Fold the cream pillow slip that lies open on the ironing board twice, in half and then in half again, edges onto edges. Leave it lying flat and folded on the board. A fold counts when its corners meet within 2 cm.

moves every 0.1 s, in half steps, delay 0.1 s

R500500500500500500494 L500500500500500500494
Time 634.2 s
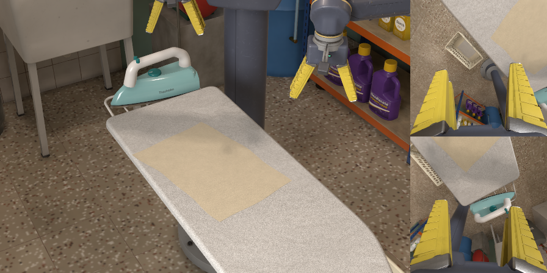C536 R477718669500600500401500513110e395669691 L568726596500600500401500512110e637681645

R501506483500504500500 L490506504500504500500
R502516453500512500483 L473514513500512500483
R505526424500520500500 L453522519500520500500
R507534404500526500485 L439528527500526500473
R506538392498528499500 L433532531500528500500
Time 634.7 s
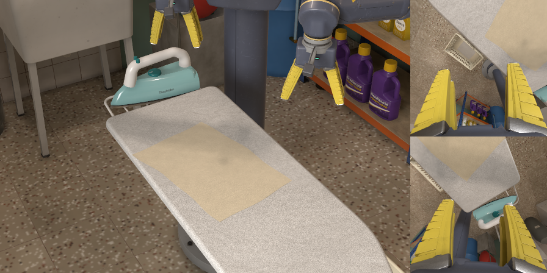C536 R478723654500600501403500526087e399672686 L559730600500600500403500526092e633684643

R507540390498530499485e541530463 L431534530500530500480
R507542390497530501500e547532461 L433534531500530500500
R507544390497530501486e550530462 L433538531500528500485
R508548393497528501500e552530463 L436542530500528500500
R507554395497528501487e557534463 L436544530501528503487e453548489
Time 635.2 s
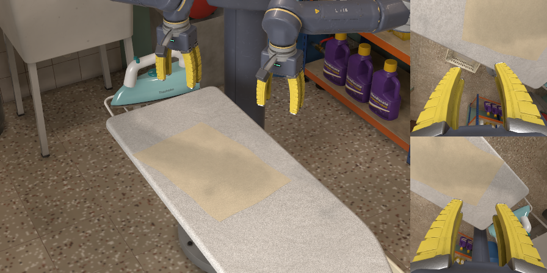C536 R480733627500600501413500550063e409678678 L542739608501600500413501549063e623690639

R507560399497526501500e558540465 L439550527501526503500
R505568405497526501490 L442558526500526500490
R506578414496524500500 L447566523500522500500
R506590422496520500494 L454574522499520502494
R506590433497516501500 L462574519499518502500
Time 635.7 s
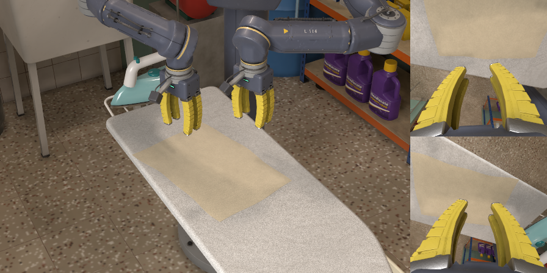C536 R482752601500600501427499569045e426689668 L526755615500600500427500568045e610703637

R503582445497514501497 L468568515500514500497e470562509
R502566458496512500500 L473556513500510500500
R502552468496508498500 L479542509499508502500
R504532480498504499500 L489526506
R501512492
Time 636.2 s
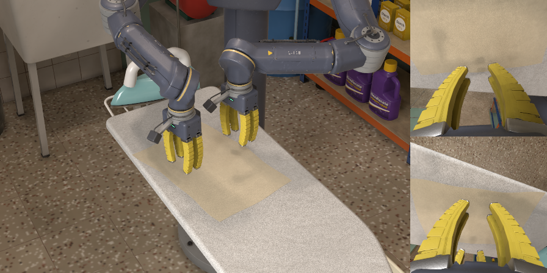C536 R483771589500600501435500576040e441701664 L518771618500600500435500576041e602717639

L500502500
hold
hold
R500514500 L500514500
R496536498 L497536501
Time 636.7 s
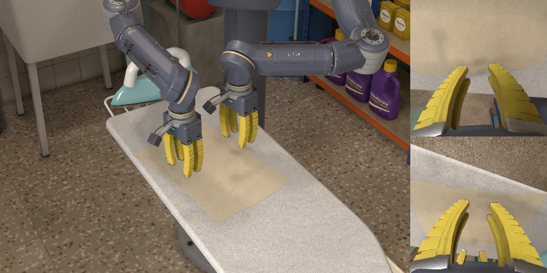C536 R483772588500600500435500576040e443703664 L518773618500600500435500576041e602719640

R496548498 L497546501500502500500
R498542499 L498542499
R502532501 L500532500
R500526500 L500526500
R500516500 L500516500
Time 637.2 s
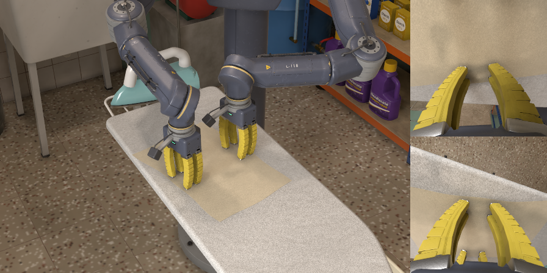C536 R482782588500600500435500576040e445708665 L518782618500600500436500577041e601725642

hold
hold
R500510500500502500490 L500510500500500500490
R500508500500500500490 L500508500500500500490
R500508500500500500490 L500508500500498500490
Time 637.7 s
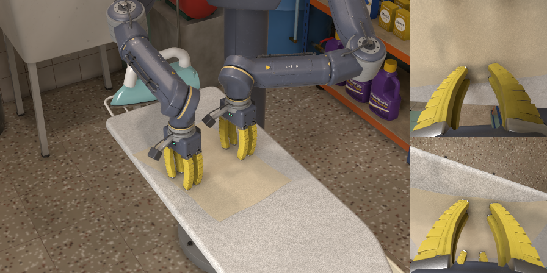C536 R482782588500600500436500576040e445708665 L518782618500600500436500577041e601726642

Re501512503
R500508500500500500490
R500508500500500500490
R500506500500500500490 L502508501500500500490
R500506500500500500490 L502508501501500498490
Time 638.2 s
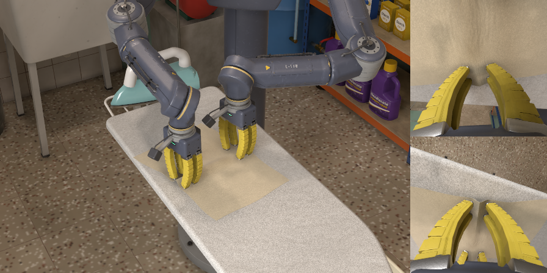C536 R482782588500600500436500577022e445709665 L518782618500600500435500576031e601726642

R500504500500500500494 L502506501501500498490
L502506501500500500490
L503506499500500500492
hold
hold
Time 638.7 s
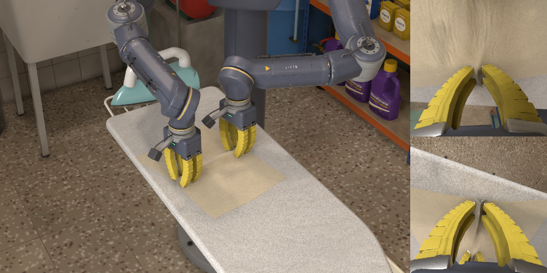C536 R482783588500600500436500577013e445709665 L518783618500600500436500577013e601726642

R500502500500500500516 L502502501500500500516
R500496500 L502496501
R500488500500500500536 L502490501500500500536e500500500
L502490501
L500496500
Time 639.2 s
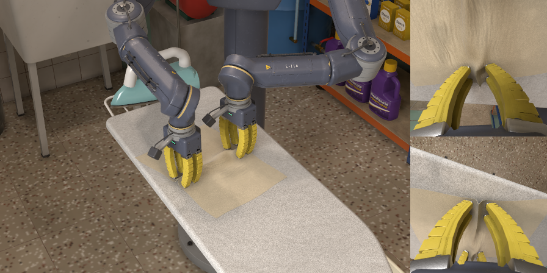C536 R482781588500600500436500577038e445708665 L518781618500600500436500577042e601726642

hold
hold
R502506501 L500506500
R502514501500500500489 L500514500500500500489
R500512500 L500512500
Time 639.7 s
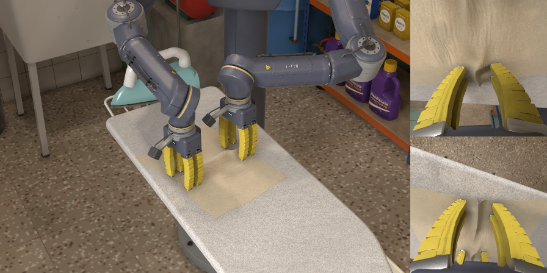C536 R482782588500600500436500577050e445709665 L518782618500600500436500577050e601726642

R500508500500500500490 L500510500500500500490
hold
R500508500500500500490 L500510500500500500490
R500508500500500500490 L502508501500500500490
R500508500500500500490 L502508501500500500490
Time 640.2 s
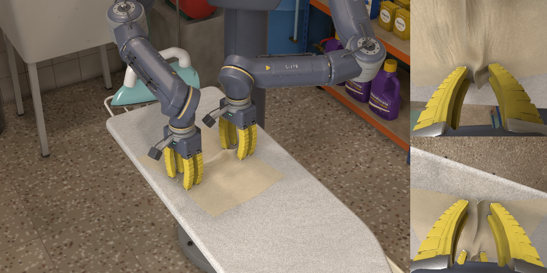C536 R482782588500600500436500577039e445709665 L518782618500600500436500577039e601726642

R500508500500498500490 L500508500500500500490
R500508500500498500490 L500508500500500500490
R500506500500500500490 L500508500501498498490
R500506500500500500490 L500508500501498498490
R500506500500500500490 L502508501500500500500
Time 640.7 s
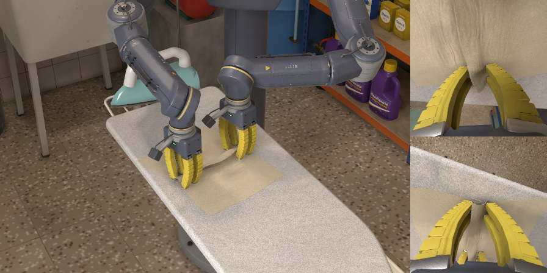C536 R482782588500600500436500576022e445709665 L518782618500600500435500576027e601726642

R500506500500500500490 L502506501500500500490
R500504500500500500492 L502506501500500500490
R500504500500500500493 L502506501500500500490
hold
hold
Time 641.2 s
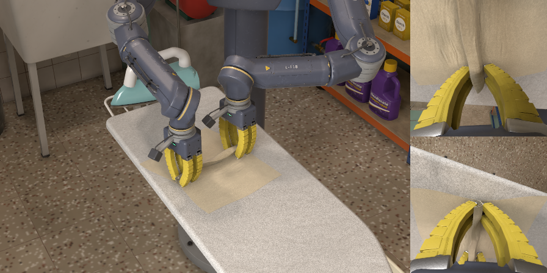C536 R482783588500600500436500576006e445709665 L518782618500600500435500576015e601727642

L500504500500500500492
L500504500500500500492
L502504501500500500492
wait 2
L500504500500500500495
hold
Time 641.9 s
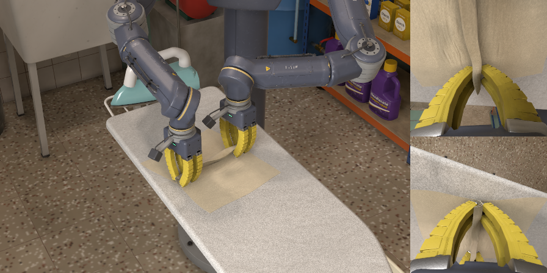C536 R482783588500600500436500576006e445709665 L518783618500600500435500576006e601727642

L500502500
hold
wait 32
R500500500 L499500502
R500488500 L499488502
R500474500 L500474500
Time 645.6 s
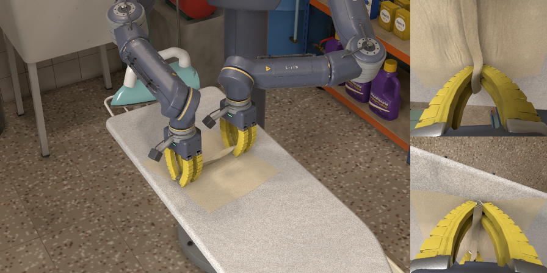C536 R483783588500600500436500576006e445709665 L518783618500600499435500576002e601727642

R500462500 L500464500
R498462499 L500464500
R498476499 L500476500
R500492500
hold
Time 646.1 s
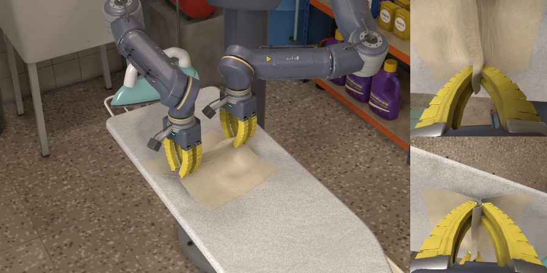C536 R482775588500600500436500576006e443705664 L518775618500600499435500576002e601721640

R500500500
hold
R500494500 L500494500
R499470502500502500500 L500470500500502500500
R499444502 L503442499500504500500
R500418504500504500500 L503418499e504444484
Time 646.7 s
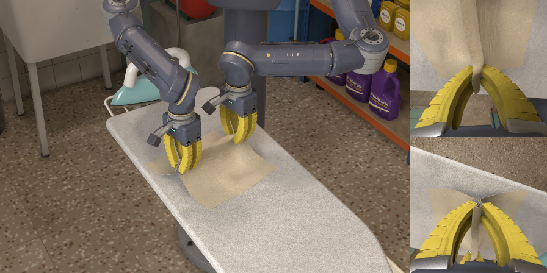C536 R482768588500600500436500577006e441700664 L518768618500600499437500577002e602716638

R502404505500506500500 L505404498502504501500e504434484
R501396509500508500500 L507396499503508499500e506424485
R496402514501510498500 L508402501501512498500e505424487
R489424532497514497494 L503424514497514497500e499438491
R479456552493514495500 L491454531493514495500
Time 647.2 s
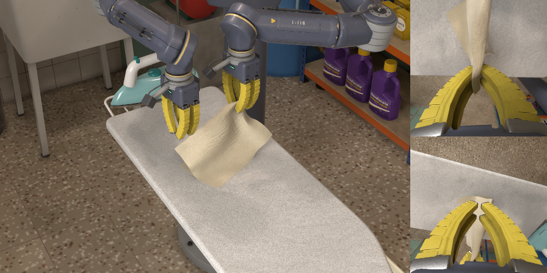C536 R482743593501600498444502583006e433685666 L520743619500600499443501582002e603697635

R465506563492510492500e402532544 L475504550490510492500
R459548567490504492500 L463548563489504491500
R456568569490500492500 L457566567490500494500
R463562563493500495500 L461560562492500494500
R479536535497500497500 L479534535
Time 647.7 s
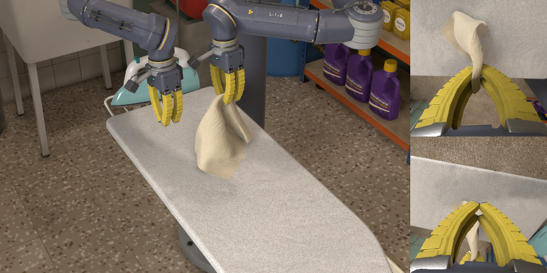C536 R472751609506599489448512584000e412695677 L511751634506599490447512584002e595698634

R495512511 L494510508
R502500501 L503500499e504510502
hold
hold
hold
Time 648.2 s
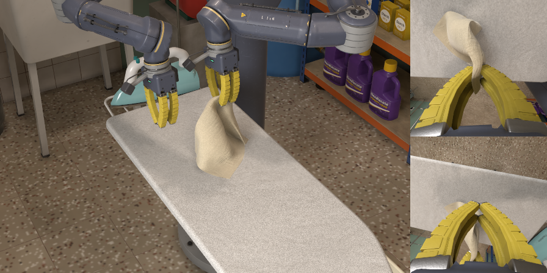C536 R470754612507599488448514584000e406699681 L510754636507599489448513584002e591701634

R500500500 L500500500
R503496499503500497510 L504492495
R507488494509502489508 L511476485502498501500
R513478490516504483518 L518460473503496503500
R519472486521504476500 L526446463505494504500
R522468483525504471529 L530438458507494503500e537462500
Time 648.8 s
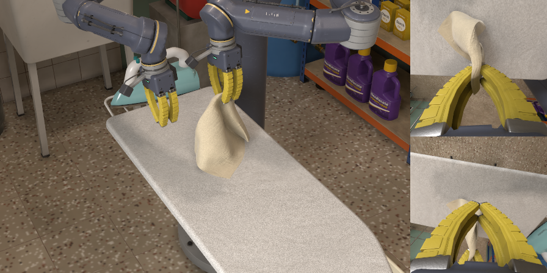C536 R473751610516599497450511586000e409698678 L513748632506599490446511583002e596695634

R524468484526504469500 L531432457507494505500e534462501
R528470485525504467530 L532434459505494504500e536460502
R534472486523502464500 L535432463505494504500e533454503
R540476486524502462515 L538432466506492502500e533452505
R548478488525502461500 L539432469504490502500
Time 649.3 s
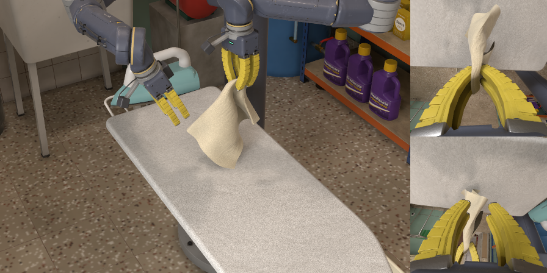C536 R480742606546587519455504589042e419699673 L522729621502600496440504580002e606683635

R556482491526502459503 L542432472503490503500
R561486493525502456500 L542432476503490503500
R563488494522502457503 L543436481502490501500
R557490493518502462500 L537442485502490501500e526460511
R545492495516502468500 L531454489502492501500
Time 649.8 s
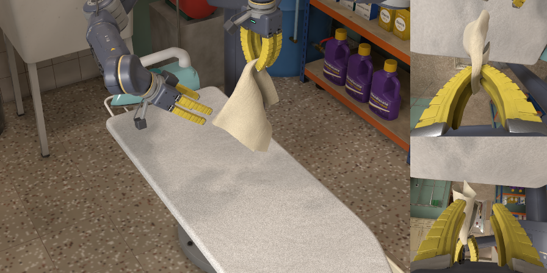C536 R496738604575556535458501591054e435706667 L533711615500600499433501574002e615670638

R534496497512502477500 L524468490500494500500
R522496498506502485500 L514478493500496500500
R512498498503500493500
hold
R500500500
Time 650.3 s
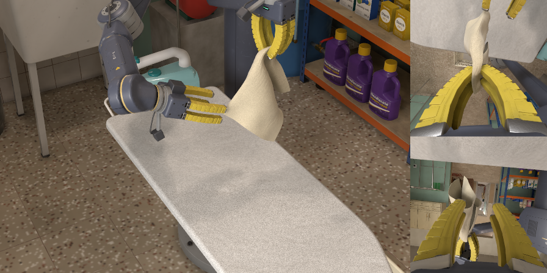C536 R503737603583540538459500591054e441709666 L538705613500600500430500571002e617666639

hold
L500500500
hold
hold
hold
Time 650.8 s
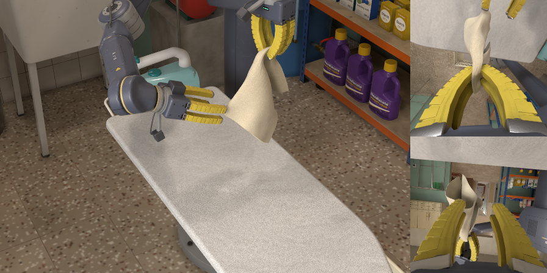C536 R503737603583540538458500591054e441709666 L538705613500600500430500572002e617666639

hold
hold
hold
hold
hold
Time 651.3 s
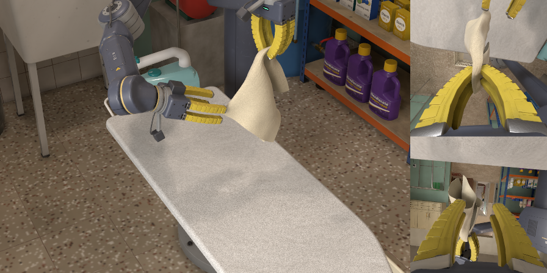C536 R503737603583540538458500591054e441709666 L538705613500600500430500572002e617666639

hold
hold
hold
hold
hold
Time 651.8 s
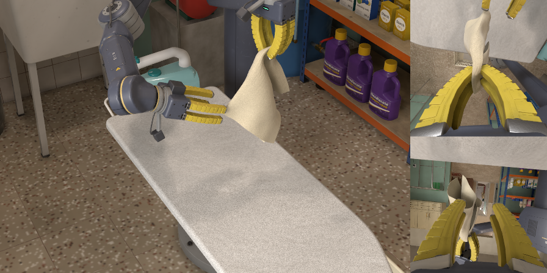C536 R503737603583540538458500591054e441709666 L538705613500600500430500572002e617666639

hold
hold
hold
hold
hold
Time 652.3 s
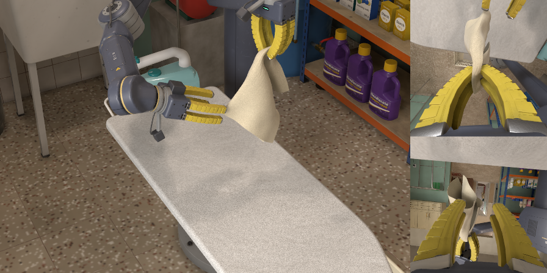C536 R503737603583540538458500591054e441709666 L538705613500600500430500572002e617666639

hold
hold
hold
hold
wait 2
R490490494500502506503
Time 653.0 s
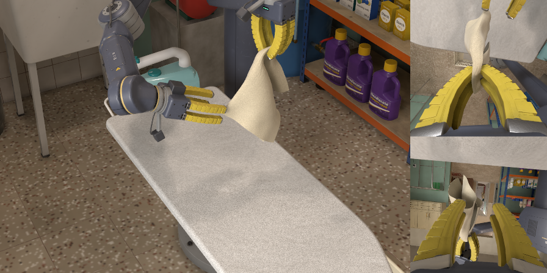C536 R503737603583540538458500591054e441709666 L538705613500600500430500572002e617666639

R485476485497502512506
R498466473498502514500
R518466466499502517500
R526472468498500514500
R523478475499500508500
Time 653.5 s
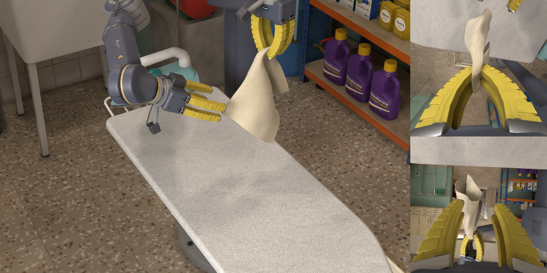C536 R504730597579550536460496592061e454696661 L538705613500600500430500571002e617666639

R516488487
R506496496499500502500
R498500499499500502500
hold
hold
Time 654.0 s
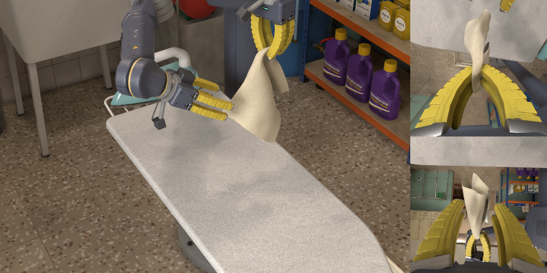C536 R506727595577553536461496592061e463692660 L538705613500600500430500572002e617666639

hold
hold
hold
hold
hold
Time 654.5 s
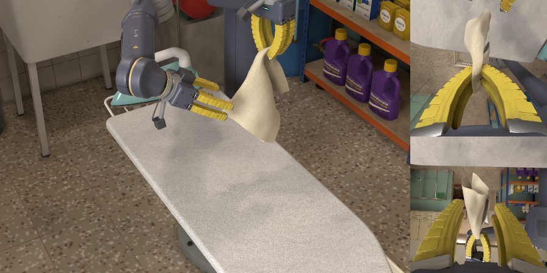C536 R506727595577553536461496592061e463692660 L538705613500600500430500572002e617666639

hold
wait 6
R506506502498502504500
R512506507496504505500
R513504510495508502500
R518502510495508502500
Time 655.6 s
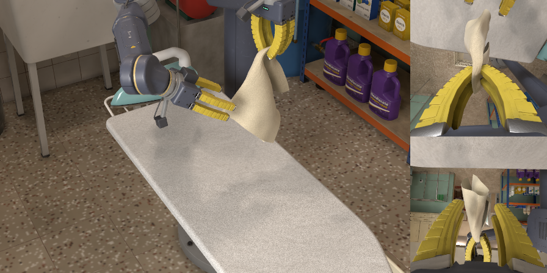C536 R508728596576555533462497593061e453695661 L537705613500600500430500572002e617666639

R518504510494508504500
R516506509494508504500
R521516511495508502500
R528522510494508504500e478524511
R524518505
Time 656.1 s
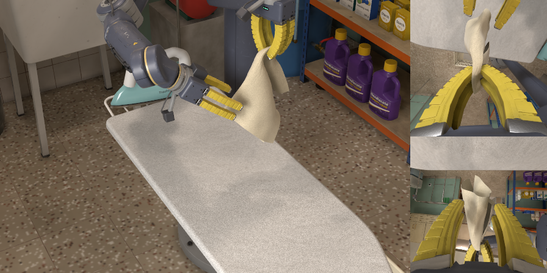C536 R514732599576560523470501595061e439704665 L538705613500600500430500572002e617666639

R516510504498502499484
hold
R502502501500500500467
hold
R500500500500498500460
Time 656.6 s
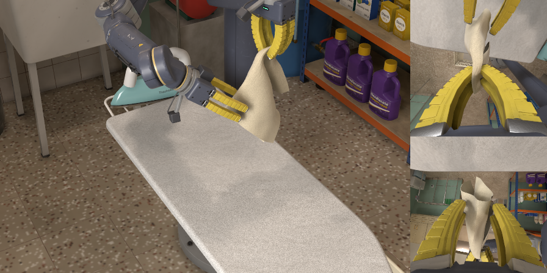C536 R516733599576561522471501596047e439706666 L538705613500600500430500572002e617666639

R498500499500498500471
R500500500
hold
R500500500500500500493
R500500500500500500493
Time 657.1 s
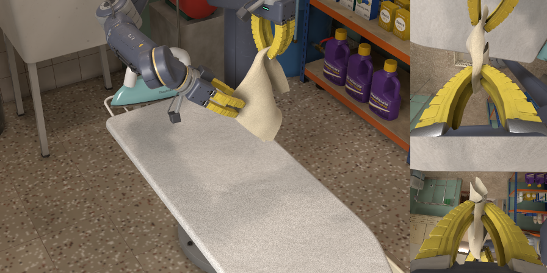C536 R516733599576561523470501595007e440705665 L538705613500600500430500572002e617666639

hold
hold
hold
hold
hold
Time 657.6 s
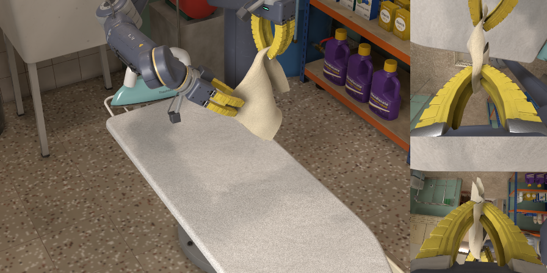C536 R516733599576561523470501595004e440705665 L538705613500600500430500572002e617666639

hold
hold
hold
hold
hold
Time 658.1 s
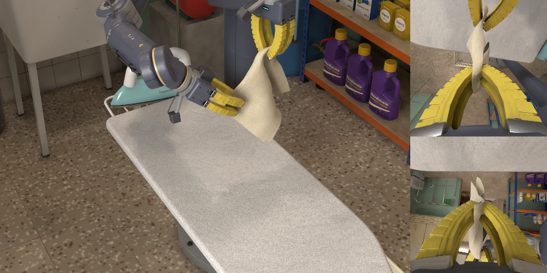C536 R516733599576561523470501595004e440705665 L538705613500600500430500572002e617666639

hold
hold
hold
hold
hold
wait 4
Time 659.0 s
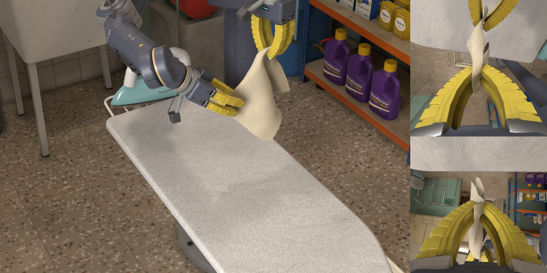C536 R516733599576561523470501595004e440705665 L538705613500600500430500572002e617666639

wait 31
R488502497496498509500 L499514502500502500500
R477504493493494521500 L497528501500504500500
R468504489490492530500 L497542503500506500500
R462504488487490536500 L496550505500508500500
R456504486486490540500 L494552504500508500500e498548495
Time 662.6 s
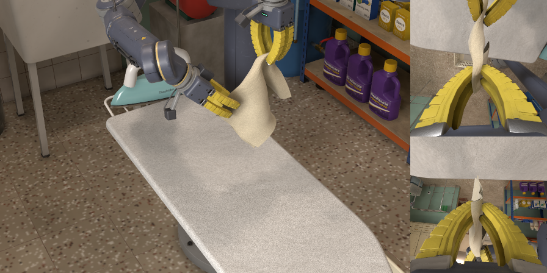C536 R512734598566571522467502594004e440699664 L537710613500600500432500573002e617670638

R457504484486490540500 L493552501500510500500e494550493
R459506485486488540500 L488552502500510500500e492548494
R459504485483488541500 L486550503500510500500
R459502483481488542495 L481550499500510500500
R459502483481488540500 L479546498500510500500
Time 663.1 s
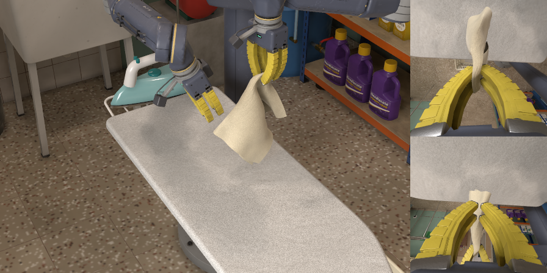C536 R499735593530594514455501590004e444682662 L534726614500600500440500580002e615685637

R466504484483490536500 L479540498500510500500
R472502489485492531500 L481532499499510502500
R478500491489492521500 L486526498
R484502491492494514500 L490518498498504499500
R493502495495498507500
